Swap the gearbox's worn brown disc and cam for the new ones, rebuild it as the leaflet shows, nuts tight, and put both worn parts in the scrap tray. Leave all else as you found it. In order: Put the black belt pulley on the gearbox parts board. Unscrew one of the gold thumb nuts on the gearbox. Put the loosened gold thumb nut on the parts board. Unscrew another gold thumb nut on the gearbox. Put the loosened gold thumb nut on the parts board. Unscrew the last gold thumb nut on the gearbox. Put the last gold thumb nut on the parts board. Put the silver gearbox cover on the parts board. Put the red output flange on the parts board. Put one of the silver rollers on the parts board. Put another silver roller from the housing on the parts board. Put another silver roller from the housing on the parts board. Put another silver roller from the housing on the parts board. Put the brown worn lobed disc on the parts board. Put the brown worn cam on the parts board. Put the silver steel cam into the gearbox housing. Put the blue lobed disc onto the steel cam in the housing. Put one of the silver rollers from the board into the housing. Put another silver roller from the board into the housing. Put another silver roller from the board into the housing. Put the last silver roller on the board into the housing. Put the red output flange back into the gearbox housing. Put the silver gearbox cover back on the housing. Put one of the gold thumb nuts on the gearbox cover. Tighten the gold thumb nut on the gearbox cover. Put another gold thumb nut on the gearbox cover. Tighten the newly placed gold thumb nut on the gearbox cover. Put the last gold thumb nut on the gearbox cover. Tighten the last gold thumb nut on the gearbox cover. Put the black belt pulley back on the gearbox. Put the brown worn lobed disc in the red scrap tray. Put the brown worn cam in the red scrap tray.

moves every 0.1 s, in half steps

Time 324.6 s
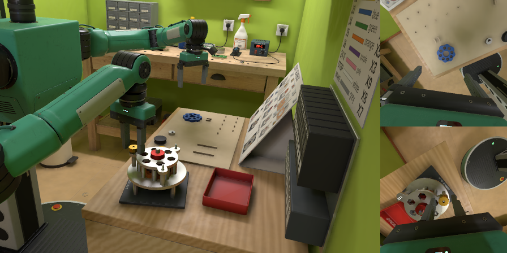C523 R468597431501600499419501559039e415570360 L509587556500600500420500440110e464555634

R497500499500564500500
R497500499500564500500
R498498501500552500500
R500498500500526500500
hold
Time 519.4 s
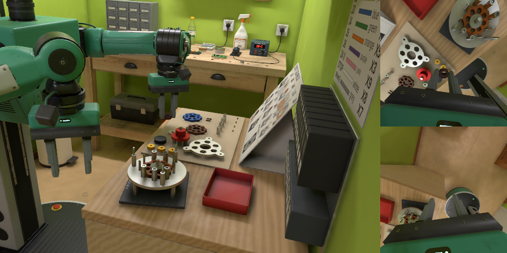C523 R447580377500600500404500474046e364551344 L488587470500600499407500464024e492547562

L506504587500474500500
L506506587501474502500
L508502588501472502500
L508502588502472499500
L506502587502474499500e484500579
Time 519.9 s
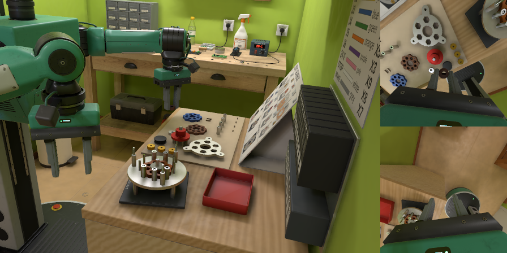C523 R447581377500600500404500474046e364551344 L490589492500600499418500442024e490549584

Re504502501 L505502585500474500500
L505506585501472502500
L506516582501472502500e473510577
Re504500501 L508526573500470500500
L508540567500468500500
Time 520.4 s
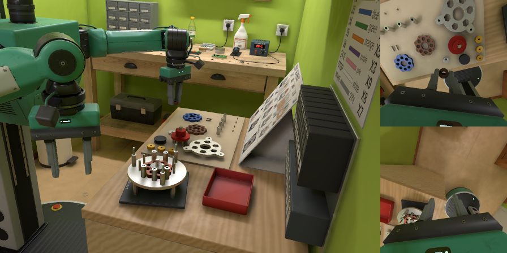C523 R447581377500600500404500474046e364552344 L492593513500600500436500423024e483550605

L506546563500466500500
L505554559500468500500
L504560545500476500500
L503568528500486500500
L500566513500494500500
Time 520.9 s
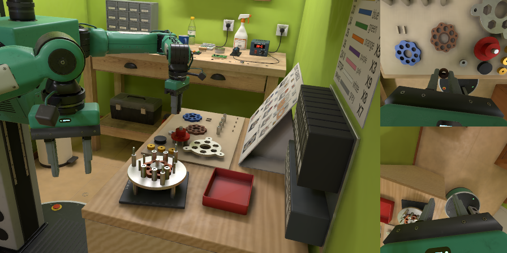C523 R447580377500600500404500474046e364551344 L494608526500600500456500410024e477558618

L499558504
L499546503
L499530503
L499514503
hold
